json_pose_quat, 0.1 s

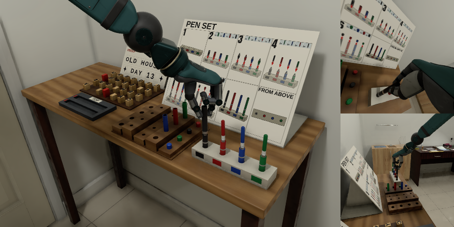R 658 -201 928, 5 -2 -100, 94 -34 6, 1, tips 16 34 125, 16 56 126, 7 45 69. Camera 322 -692 1257, 39 78 -48, 88 -48 -7
{"arm": {"position": [0.658, -0.201, 0.928], "rotation": [0.024, 0.819, 0.574, 0.016], "gripper": 0.001, "thumb": [0.016, 0.034, 0.125], "index": [0.016, 0.056, 0.126], "middle": [0.007, 0.045, 0.069]}}

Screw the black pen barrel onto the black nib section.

{"arm": {"position": [0.658, -0.201, 0.929], "gripper": 0.004, "thumb": [0.016, 0.031, 0.125], "index": [0.015, 0.059, 0.126], "middle": [0.007, 0.044, 0.068]}}
